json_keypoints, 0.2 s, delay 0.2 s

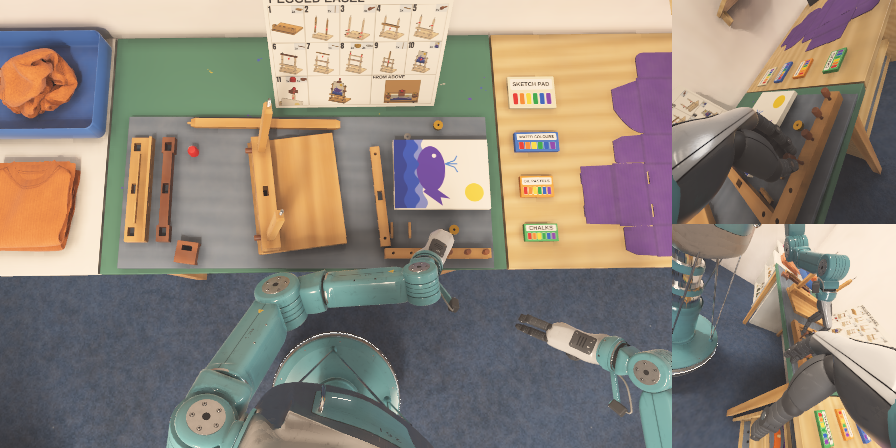R 410 -321 140, 0 0 -100, 16 99 0, 96, tips 15 -12 123, 21 106 124, 4 106 125. L 510 -40 77, 0 0 -100, -99 14 0, 6, tips 15 -36 124, 24 -55 125, 6 -58 125. Base. Camera 306 129 1154, 16 6 -98, 37 -93 0
{"right": {"points": [410.7, -320.7, 259.7, 401.0, -377.9, 139.7, 419.3, -263.4, 139.7], "thumb": [15.1, -11.9, 123.1], "index": [21.2, 105.6, 124.2], "middle": [4.1, 106.2, 125.3]}, "left": {"points": [509.9, -40.4, 196.6, 497.3, -38.6, 76.5, 522.9, -42.3, 76.6], "thumb": [15.3, -35.6, 124.2], "index": [23.8, -54.9, 125.4], "middle": [6.2, -58.0, 124.8]}, "base": [0.0, 0.0, 0.000]}

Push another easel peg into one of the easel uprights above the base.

{"right": {"points": [410.4, -320.8, 259.6, 400.8, -378.0, 139.6, 419.1, -263.5, 139.6]}, "left": {"points": [499.5, 13.5, 275.6, 499.4, -9.8, 157.5, 519.0, -13.0, 159.8], "thumb": [16.1, -42.9, 121.5], "index": [23.1, -50.6, 124.6], "middle": [6.1, -54.2, 123.8]}}
